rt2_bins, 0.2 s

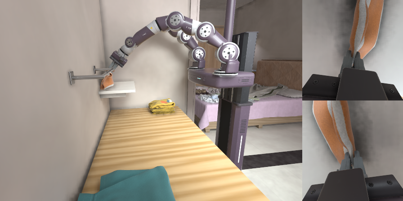R 695 -203 1133, 69 -2 -72, 72 0 69, 11. L 693 -58 1133, 65 -25 -72, -75 0 -67, 9. Base. Camera 584 1007 1212, -13 -96 -26, -99 15 -3

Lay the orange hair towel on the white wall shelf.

0 125 128 123 128 128 128 254 125 128 123 128 129 128 240 128 128 128
